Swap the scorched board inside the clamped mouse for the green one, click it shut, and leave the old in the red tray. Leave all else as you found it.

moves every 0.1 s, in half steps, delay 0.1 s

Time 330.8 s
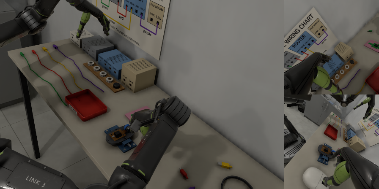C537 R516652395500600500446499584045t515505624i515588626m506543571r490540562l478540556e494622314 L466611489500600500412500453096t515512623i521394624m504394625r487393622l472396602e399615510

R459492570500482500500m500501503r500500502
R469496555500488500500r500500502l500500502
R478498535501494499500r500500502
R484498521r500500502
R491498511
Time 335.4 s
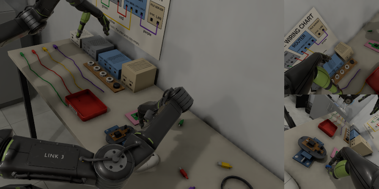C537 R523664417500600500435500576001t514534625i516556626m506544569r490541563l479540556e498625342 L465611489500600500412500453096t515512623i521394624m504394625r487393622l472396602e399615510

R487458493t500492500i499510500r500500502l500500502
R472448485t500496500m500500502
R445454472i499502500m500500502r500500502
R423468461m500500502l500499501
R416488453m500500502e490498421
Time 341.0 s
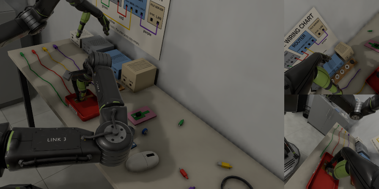C537 R460655444500600500435500576002t516534624i516557626m507545563r490543556l478542551e497621356 L465612489500600500412500453096t515512623i521394624m504394625r487393622l472396602e399615510

R501514499504498496500t501510497i502490496
R500530500504496496500t501511497i502489496
R501544501504494496500
R500544500t501514495i502486495
R501532496t501516495i502485495
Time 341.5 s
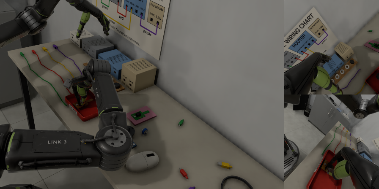C537 R461663444503600503433500574003t516533625i516557626m507545563r490543556l478542551e497624355 L465612489500600500412500453096t515512623i521394624m504394625r487393622l472396602e399615510

R500516494501500499500
Rt501517495i503483494
Rt501515495i503484494
Rt501514496i503486495
Rt501512497i502488496
R500498497500500500500t500511497
hold
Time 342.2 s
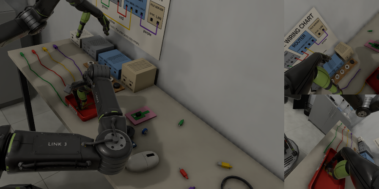C537 R461666444503600504433499574003t516534625i517557626m507545563r490543556l478542551e497626354 L465612489500600500412500453096t515512623i521394624m504394625r487393622l472396602e399615510

hold
hold
R501500499t500507498i501493498
R501500499500498500500t500501500i500499500
R501492499t500498500i500502500
R504478499500500500500t500496500i500504500
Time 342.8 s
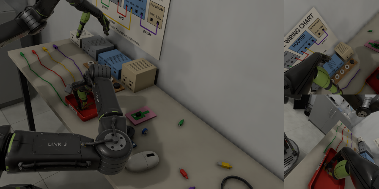C537 R461666444503600504432499574004t516533625i516558626m507545563r490543556l478542551e497627354 L465612489500600500412500453096t515512623i521394624m504394625r487393622l472396602e399615510

R514460497500502500500t500493499i499509499m500500502r500499501l500499501
R527450493t500492499i499510499m500499505r500497503
R557460490499502501500t499496500i499506500m500499504r500498506l501498505
R588476487499504501500t499499500m500499507r500499506l501499504
R605490485499504501500i500499500r500500503l501499506
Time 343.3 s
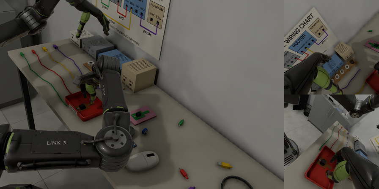C537 R471657443503600503434500575016t515525624i515568626m507544567r490540560l478540554e497622353 L465611489500600500412500453096t515512623i521394624m504394625r487393622l472396602e400615510

R609496483499504501500t500501500m500500505r500500502
R611498482497504503500t500501500r500500502l500499504
R609496483497504503500m499500502l500500502
R603496486r500500502
R593500490500502500500r500500502
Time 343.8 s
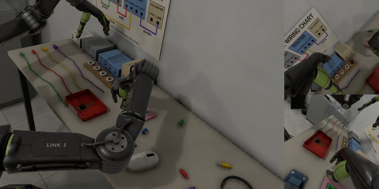C537 R501656439500600501436499577014t515526624i515567626m506543573r490540564l478539559e498622351 L465612489500600500412500453096t515512623i521394624m504394625r487393622l472396602e399615510

R574502493500502500500
R555500494499502499500
R535502493499502499500
R520504495
R507504496
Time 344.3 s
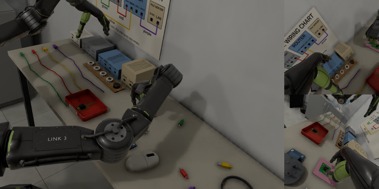C537 R517657438499600501438499578014t515526624i515567626m506543574r490540566l478539560e497620358 L465612489500600500412500453096t515512623i521394624m504394625r487393622l472396602e399615510

R501500499
hold
hold
R497504500500502500500
R499514501500506500500
R500526500499506499500
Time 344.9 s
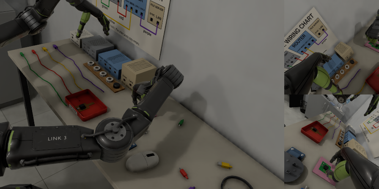C537 R518658438500600500438499578014t515526624i515567626m506543574r490540566l478539560e497620358 L465612489500600500412500453096t515512623i521394624m504394625r487393622l472396602e399615510

R500532500500504500500
R497528500
R497518500
R499506499
R499500499
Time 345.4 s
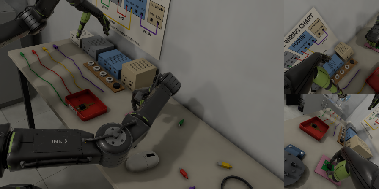C537 R517665438499600500441500580014t515526624i515567626m506543574r490540566l478539560e496624358 L465612489500600500412500453096t515512623i521394624m504394625r487393622l472396602e399615510

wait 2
Rt500505500i500495500
hold
Rt500505500i500494500
Rt500504500i500494500
Rt500503499i500496499
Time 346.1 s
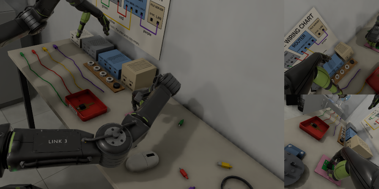C537 R518666438499600500441499580009t515530625i515564626m506543574r490540566l478539560e496624358 L465612489500600500412500453096t515512623i521394624m504394625r487393622l472396602e399615510

R499498499t500507498i501492497m500500498r500500498l501500498
Rt501509497i502491496m501500497r500500497
Rt501508498i501493498l501500497
Rt501506498i501495499m500500497r500500497
R499496499t501507498i501494498m500500497r500500497l500500498
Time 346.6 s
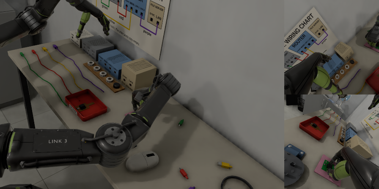C537 R517665438499600500441499580003t515533624i516558624m506543572r490540564l479539558e496624358 L465612489500600500412500453096t515512623i521394624m504394625r487393622l472396602e399615510

R499488499t501508498i501493498m500500497l500500498
R497474497i501493498m500500497r500500497l500501498
R494456491m500500497l501501498
R489444483i501492498m500500497r500501497l501501498
R477444459500498500500
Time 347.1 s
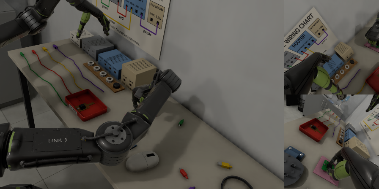C537 R517660438500600500441500580002t515534624i516558625m507543567r490540560l479540554e497622357 L465612489500600500412500453096t515512623i521394624m504394625r487393622l472396602e399615510

R464450432500496500500m500501497r500501498l500500498
R456466414500494500500
R452480410
R452492413500496503500t500509498i501492497m500501499r499501499l500501499
R456496423500496503500
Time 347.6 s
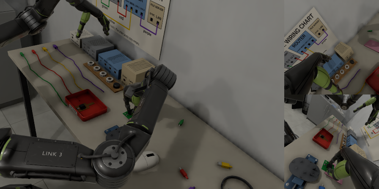C537 R508650421500600500438500579003t515533624i516558625m507544563r490541557l479541552e499619337 L465611489500600500412500453096t515512623i521394624m504394625r487393622l472396602e399615510

R463502439
R470508451r500502499
R481514469499498501500
R492516483
R497510494
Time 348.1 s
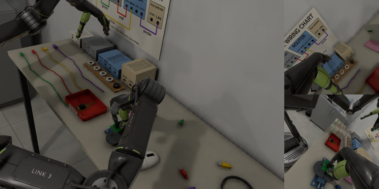C537 R499651405500600500436499577003t515533624i516558625m507545563r490543556l478542551e496622320 L465611489500600500412500453096t515512623i521394624m504394625r487393622l472396602e399615510

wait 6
R497498500
hold
hold
hold
R500504500501506501500
R503508500503512503500
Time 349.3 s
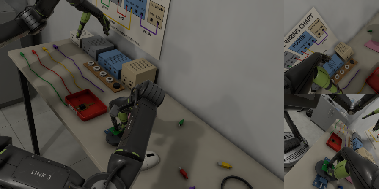C537 R499653405499600500436499577003t515533624i516558625m507545563r490543556l478542551e496622320 L466611489500600500412500453096t515512623i521394624m504394625r487393622l472396602e400615510

R501508499501510501500
R499506499
R497508500
R496512501
R497514500
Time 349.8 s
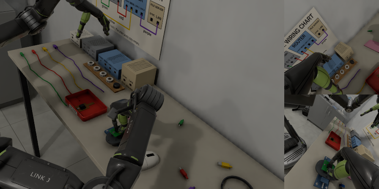C537 R499655405498600501441498581003t515533624i516558625m507545563r490543556l478542551e495624318 L466611489500600500412500453096t515512623i521394624m504394625r487393622l472396602e399615510

R499512499
hold
R499500499
Rt502508497
hold
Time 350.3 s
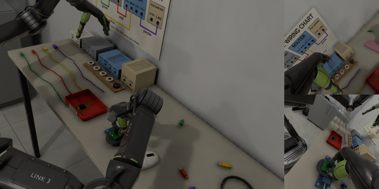C537 R499658405498600501441498581003t515533624i516558625m507545563r490543556l478542551e495625318 L466611489500600500412500453096t515512623i521394624m504394625r487393622l472396602e399615510

hold
hold
R500498500499500501500
R501504501
R501510501
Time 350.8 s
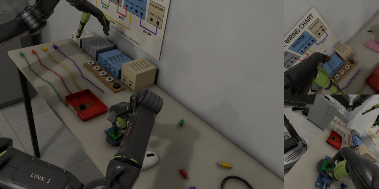C537 R499658405498600501441498581003t515533624i516558625m507545563r490543556l478542551e495625318 L466611489500600500412500453096t515512623i521394624m504394625r487393622l472396602e400615510

R499508499
R499502499
hold
hold
Rt500504499i500496499
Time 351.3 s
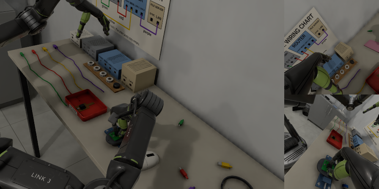C537 R499660405497600500441498581003t515533624i516558625m507545563r490543556l478542551e495625318 L465611489500600500412500453096t515512623i521394624m504394625r487393622l472396602e399615510

Rt499500500i500500501
Rt500498500i500502500
R500496500t500496500i500504500
R500490500t500494500i499507499m500500502r500499502l500499501
R500480500i499507500m500497504r500496503l501497503
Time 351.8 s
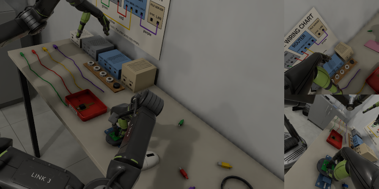C537 R500660405497600500441498581008t515530624i516561625m507545563r490543556l478542551e495625318 L466612489500600500412500453096t515512623i521394624m504394625r487393622l472396602e400615510

R508470506t500497500m500499505r500499505l501498505
R524466513m500499507r500499503l500499503
R546476522500496497500r500501505l500500502
R565488529500492497500m499501504r500499505l500500502
R569496534500492497500m499500502r500499505
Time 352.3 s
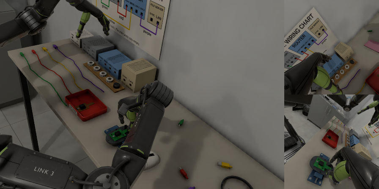C537 R507653409498600501439499580014t515526624i515567625m507543571r490541562l478539556e497622324 L465611489500600500412500453096t515512623i521394624m504394625r487393622l472396602e400615510

R563498533500494497500m500500502r500500502
R552502528500496497500m500500502r500500501l500500502
R541506519m500500502
R525508512500498497500
R513510504l501500501
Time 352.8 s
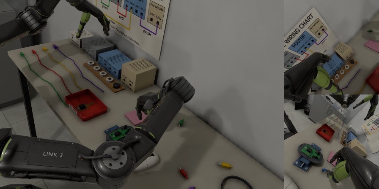C537 R522655417499600500436499577014t515526624i515567625m506543573r490540566l478539558e499621340 L466612489500600500412500453096t515512623i521394624m504394625r487393622l472396602e400615510

R503506500
hold
hold
hold
R500504497500496500500
R500512497500492500500
